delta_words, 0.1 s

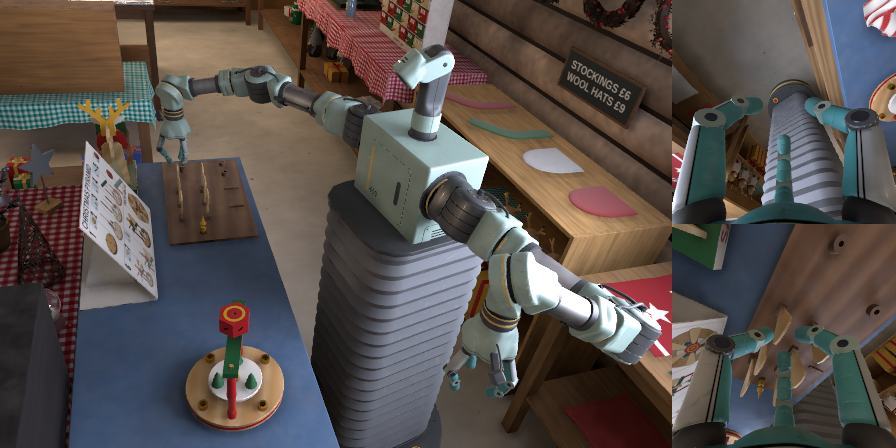R -427 926 1556, 0 100 0, 96 0 29, 29, tips 0 -22 146, 20 11 147, -19 11 146. L 322 756 610, -1 100 0, -93 -1 -38, 55, tips 0 36 147, 31 -18 147, -30 -18 147. Base. Camera 1066, 6 59 81, 99 -10 0

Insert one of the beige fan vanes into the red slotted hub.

R near 1 tipaway 0 close 1t500500500i499500499m500500500 L right 0 close 1t500501499i499500499m500500499 B500500500
